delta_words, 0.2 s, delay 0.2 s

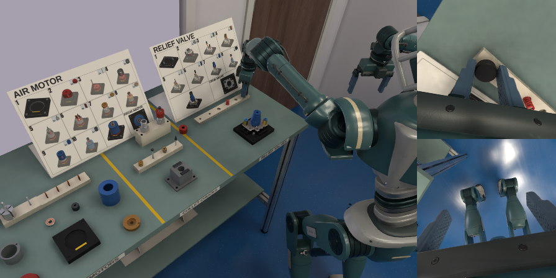R 623 738 1052, 0 100 0, 99 0 11, 110. L 202 890 1211, 0 100 -1, -32 0 -95, 31. Base. Camera 920, 4 70 72, 100 -5 0

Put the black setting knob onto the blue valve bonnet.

L up 6 close 9 B500500500
